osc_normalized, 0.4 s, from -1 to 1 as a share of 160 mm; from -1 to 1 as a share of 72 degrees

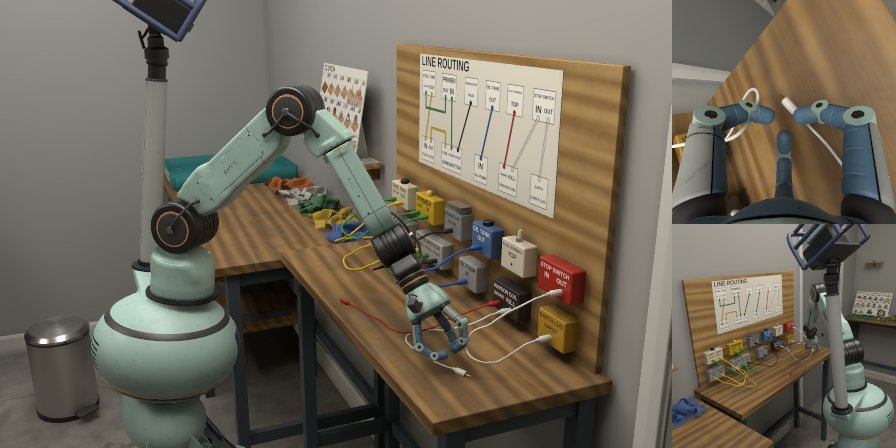R 422 -448 42, 26 -60 -76, -30 69 -65, 25, tips 0 -20 133, 17 10 132, -18 11 132. Base. Camera -231 -1573 714, 33 90 -29, 94 -35 -2

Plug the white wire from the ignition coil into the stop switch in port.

[0.034, -0.105, -0.165, -0.002, 0.000, -0.029, 0.65, 0.000, 0.000, 0.000, 0.000, 0.000, 0.000, 0.000, 0.000, 0.000, 0.000, 0.000, 0.000]
